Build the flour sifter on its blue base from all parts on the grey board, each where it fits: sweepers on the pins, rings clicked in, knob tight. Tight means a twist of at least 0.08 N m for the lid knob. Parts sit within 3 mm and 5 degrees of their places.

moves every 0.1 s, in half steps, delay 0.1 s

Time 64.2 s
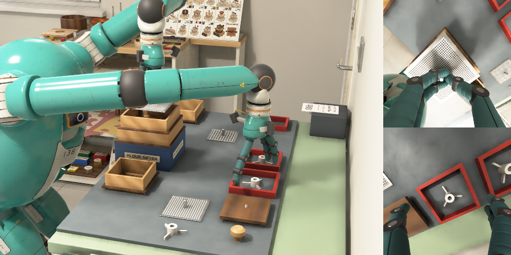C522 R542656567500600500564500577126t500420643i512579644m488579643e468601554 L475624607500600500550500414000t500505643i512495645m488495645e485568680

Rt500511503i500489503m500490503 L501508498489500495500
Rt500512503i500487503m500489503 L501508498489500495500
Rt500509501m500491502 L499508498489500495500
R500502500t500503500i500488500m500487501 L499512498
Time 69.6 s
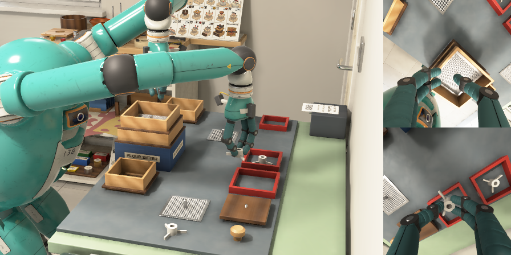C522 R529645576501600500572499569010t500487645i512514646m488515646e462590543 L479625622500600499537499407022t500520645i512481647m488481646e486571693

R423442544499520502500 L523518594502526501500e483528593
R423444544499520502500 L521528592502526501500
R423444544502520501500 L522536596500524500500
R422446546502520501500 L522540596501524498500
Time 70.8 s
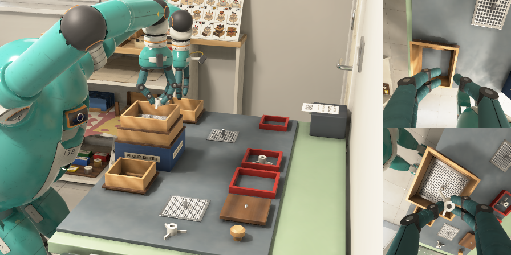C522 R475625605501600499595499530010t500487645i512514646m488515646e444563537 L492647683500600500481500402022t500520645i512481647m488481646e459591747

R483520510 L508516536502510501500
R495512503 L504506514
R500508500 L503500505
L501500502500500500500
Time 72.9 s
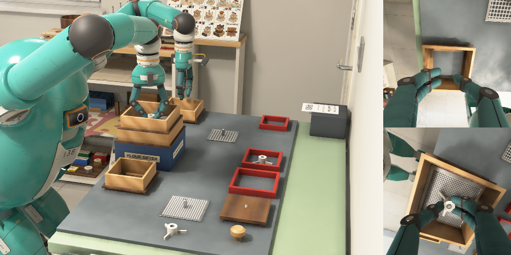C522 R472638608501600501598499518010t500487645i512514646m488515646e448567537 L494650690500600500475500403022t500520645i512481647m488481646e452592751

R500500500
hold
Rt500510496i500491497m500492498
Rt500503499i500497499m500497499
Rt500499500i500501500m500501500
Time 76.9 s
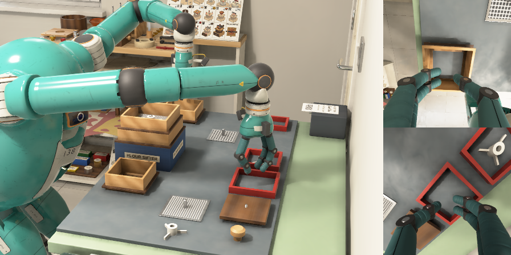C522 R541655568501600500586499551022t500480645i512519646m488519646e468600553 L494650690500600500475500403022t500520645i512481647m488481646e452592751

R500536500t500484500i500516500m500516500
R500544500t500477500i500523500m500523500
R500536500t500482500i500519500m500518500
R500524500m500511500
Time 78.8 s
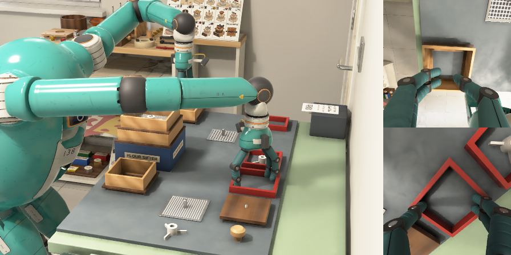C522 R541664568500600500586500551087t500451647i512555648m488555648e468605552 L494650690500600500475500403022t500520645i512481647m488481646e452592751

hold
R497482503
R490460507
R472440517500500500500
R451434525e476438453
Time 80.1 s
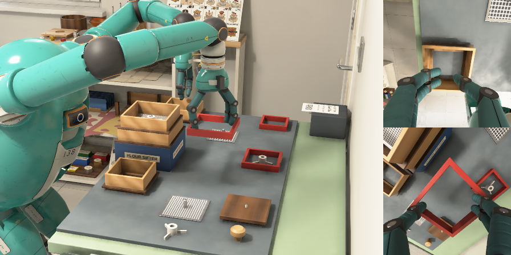C522 R512630584501600499586500551087t500451646i512555648m488555648e454577536 L494650690500600500475500403022t500520645i512481647m488481646e452592751

R415462550e473464494
R409488555e477474493
R404502558e482478497
R407506556e485478502
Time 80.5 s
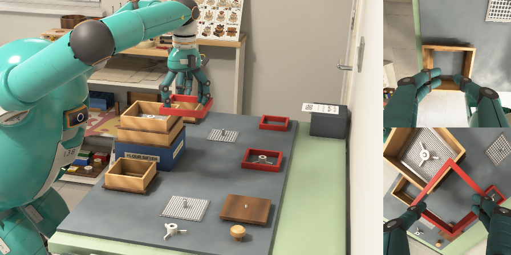C522 R493622595500600499586500551087t500451646i512555648m488555648e448569535 L494650690499600500475500403022t500520645i512481647m488481646e452592751

R414508552e490480507
R424506547502500501500e491482510
R449504531e494488507
R475504514e499496504
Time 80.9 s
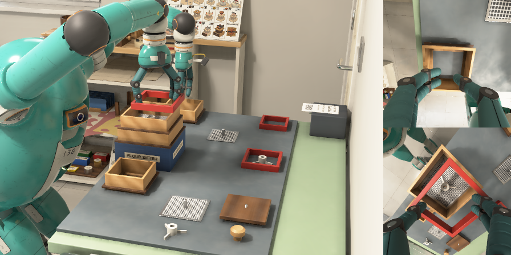C522 R474623605501600499586500551087t500451646i512555648m488555648e446565536 L494650690500600500475500403022t500520645i512481647m488481646e452592751

R493502504501500502500e499498502
R498500501e499500502
hold
hold
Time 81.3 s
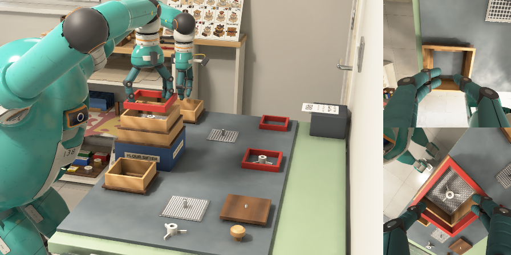C522 R471624607500600500586500551087t500451646i512555648m488555648e445564537 L494650690499600500475500403022t500520645i512481647m488481646e452592751

hold
hold
R500506500497500497500 Lt500504500i500496500m500495500
R500512500491500495500 L500502500t500513500i500487500m500487500
R500514500489500495500 Lt500520500i500480500m500480500
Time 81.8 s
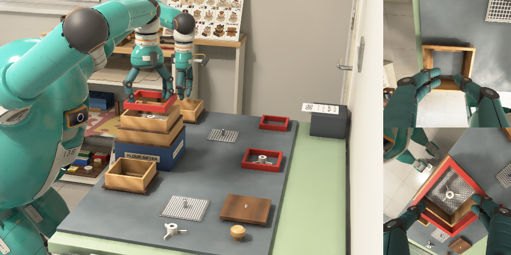C522 R471625607501600498586500551087t500451646i512555648m488555648e445564537 L494650690500600500475500403026t500522645i512479647m488479647e452592751

R502512499491502495500 L500502500t500525500i500475500m500475500
R501512498 L500502500t500526500i500473500m500473500
R498512499 Lt500527500i500472500m500472500
R498508501 L500502500t500527499i500473499m500473499
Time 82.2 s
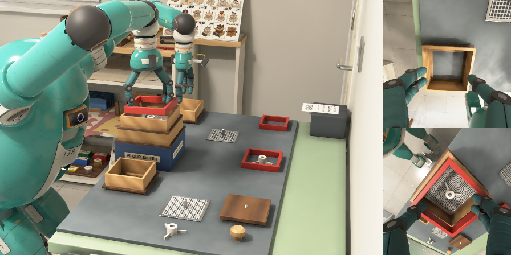C522 R471627607504600493587501550087t500451646i512555648m488555648e446563540 L494650690500600500475500403086t500552646i512449647m488449647e452592751

R498502506 L500504500t500517500i500482499m500482499
R498500506 L498514499
R498502506502500501500 L498524499t500503500
R499504502506500502500 L498532499
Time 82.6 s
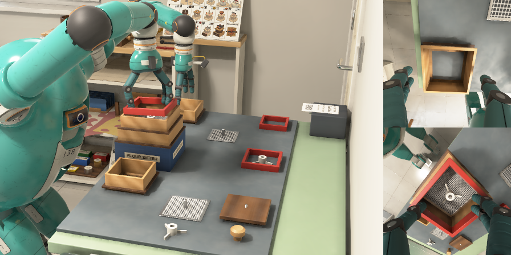C522 R471628608504600493587500550087t500451646i512555648m488555648e446563540 L494653690500600500475500403126t500574646i512426646m488426646e452592751

R501506498507500504500 L498536499501502498500
R501508496507500504500 L498534499
R501508496507500504500 L498526499
R501518498 L498514499
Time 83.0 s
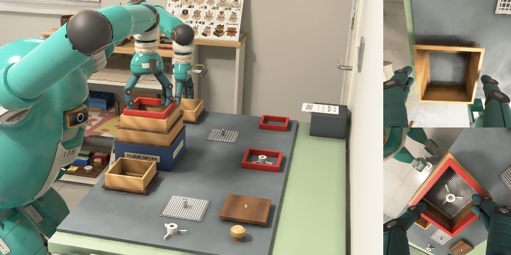C522 R471630608501600498587500550087t500451646i512555648m488555648e447565538 L494660690500600501474501403126t500575646i512426647m488426646e453593751

R501528498
R500532500
R500528500
R500516500
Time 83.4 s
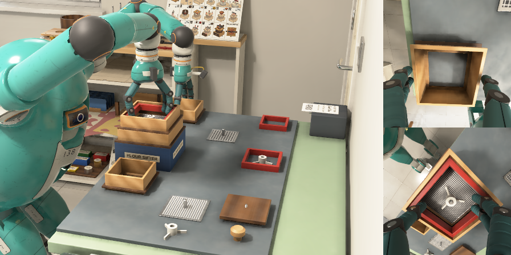C522 R471635607500600499587500550087t500451646i512555648m488555648e448568536 L493661690500600501474501403126t500575646i512426647m488426646e453594751

hold
R500500500
hold
R500502500
R500506500
R498510499
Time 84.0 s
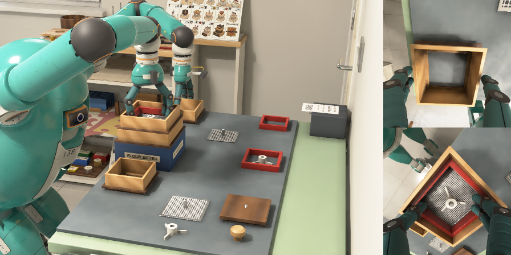C522 R471637607500600499587500550087t500451646i512555648m488555648e449569536 L493661690500600501474501403126t500575646i512426647m488426646e453593751

R500512500
R500514500e501500502
R501516498e501500502
R501520498
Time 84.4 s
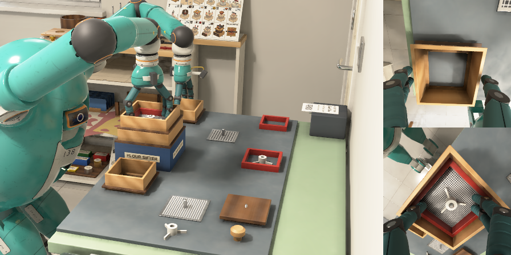C522 R471638607500600499587500550087t500451646i512555648m488555648e449569537 L493661690500600501474501403126t500575646i512426647m488426646e453593751

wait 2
R501514498t500489500i500510498m500511498
R500506500t500487499i500515496m500516497
R500502500t500485498i500518495m500520495
R501498502t500482497i500520495
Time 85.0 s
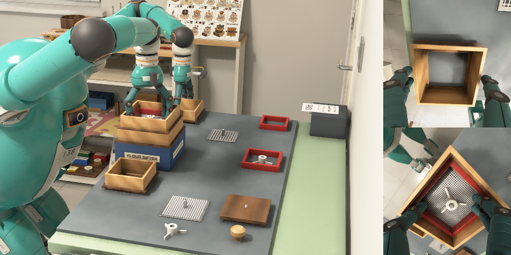C522 R471638607500600499587501550087t500452646i512556648m488556648e449569537 L493661690500600501474501403126t500575646i512426647m488426646e453593751

R501496502t500479496m500520495 L502500501
R501496502t500476495i500520494m500520494
hold
hold
Rt500514501i500489500m500490500
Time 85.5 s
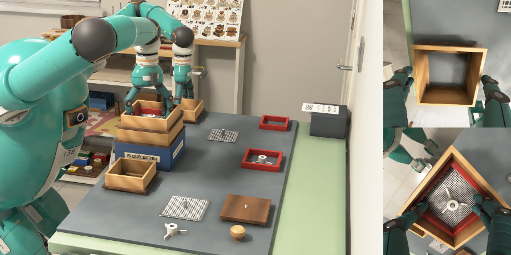C522 R471638608500600499587501550087t500453645i512557647m488557647e449569537 L494661690500600501474501403126t500575646i512426647m488426646e453593751

Rt500517500
hold
hold
Ri500498500
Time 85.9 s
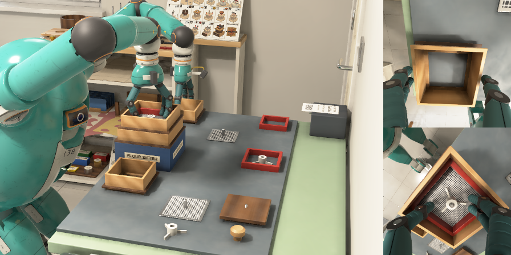C522 R471637608500600499587500550062t500468645i512547647m488548647e449569537 L494661690500600501474501403126t500575646i512426647m488426646e453593751

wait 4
Lt500491500i500509500m500509500
Lt500488500i500512500m500513500
Lt500489500i500511500m500512500
Lt500493500i500504500m500504500
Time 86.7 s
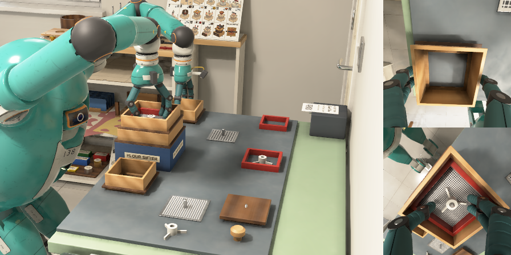C522 R471637608500600499587500550060t500470645i512546647m488547647e449569537 L494661690500600501474501403115t500567646i512435647m488435647e453593751

Lt500498502i500502501m500503501
Lt500488504i500510503m500511503
Lt500477504i500519503m500519503
Lt500475503i500520502m500521502
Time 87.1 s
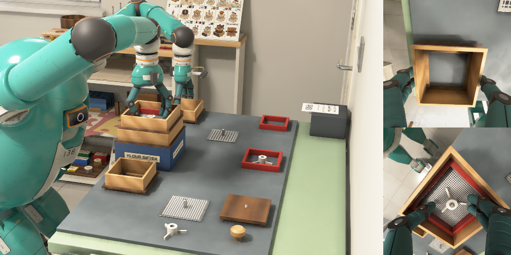C522 R471637608500600499587500550060t500470645i512546647m488547647e449569537 L494661690500600501474501403112t500566646i512436647m488437647e453593751

R500488500 L499490498t500473502i500522502m500522502
R500468500 L497472495
R502450494 L495456482t500474502
R508440481 L491446460
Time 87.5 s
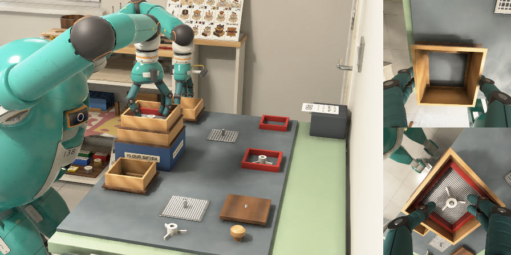C522 R471634608500600499587500550060t500470645i512546647m488547647e448568537 L493658689500600501474501403110t500565647i512437647m488437647e453593751

R517450455e473488471 L488440440
R527474422 L485436429499500502500
R532496403 L482434424e555476454
R536506398 L481434422e555470445
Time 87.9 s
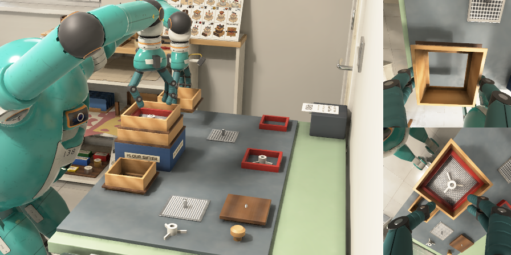C522 R474624599500600499587500550060t500470645i512546647m488547647e443566530 L491646678500600501474501403110t500565647i512437647m488437647e461591746

R535514400 L481434422e553464438
R534526404 L481434422
R534538406 L481432422
R530552411 L482436424
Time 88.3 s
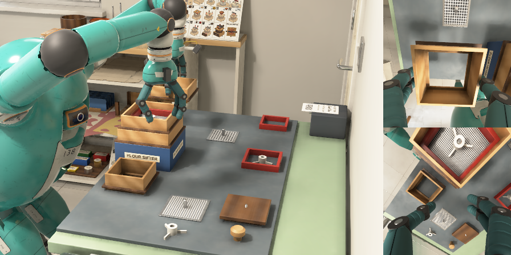C522 R482627577500600500587500550060t500470645i512546647m488547647e437572517 L487631661500600501474501403110t500565647i512437647m488437647e472584733

R528558417 L482442420
R530562419e482532468 L479450415499502502500e531460415
R530562419e483530472 L476468410e526462412
R528560417500498500500e488532476 L474490405
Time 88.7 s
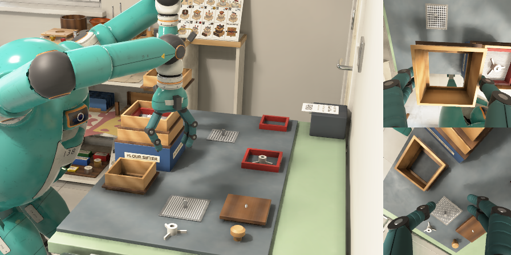C522 R489639559500600500587500550060t500470645i512546647m488547647e433581509 L483619644500600501474501403110t500565647i512437647m488437647e480576716

R527558420e490532478 L473504400
R527554429e494528484 L475508401
R520542445 L475508405
R511522468 L477508414
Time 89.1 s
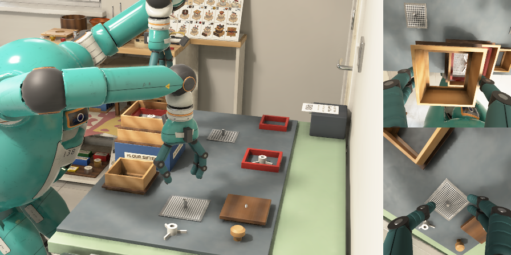C522 R495652542499600500586500551060t500470645i512546647m488547647e431587504 L478618623500600501474501404110t500565647i512437647m488437647e485571696

R504508487 L481508436
R501502496 L490504464
L496502484
hold
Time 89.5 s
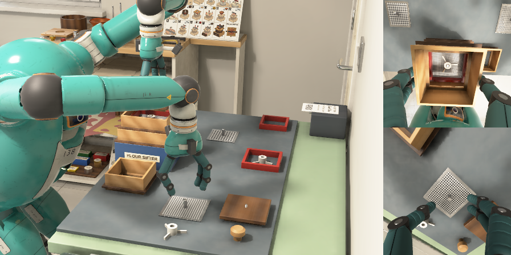C522 R497655538500600500586500551060t500470645i512546647m488547647e430589503 L474620609500600501474501404110t500565647i512437647m488437647e486570682

hold
L500498500
hold
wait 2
Rt500507500i500493499m500493499 L499506502497498497500
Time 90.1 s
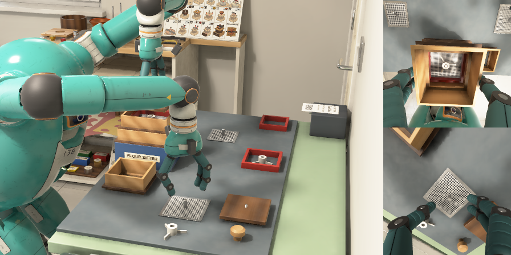C522 R497655538500600500586500551060t500470645i512546647m488547647e430589503 L474620608500600500474500404110t500565647i512437647m488437647e486570681

R500502500t500509500i500489499m500490499 L499510504493498494500
Rt500504501i500489500m500489500 L500510506492500493500
R500506500t500503501i500488500m500488500 L500510506491500495500
R500520500t500502500i500488500m500488500 L501512502
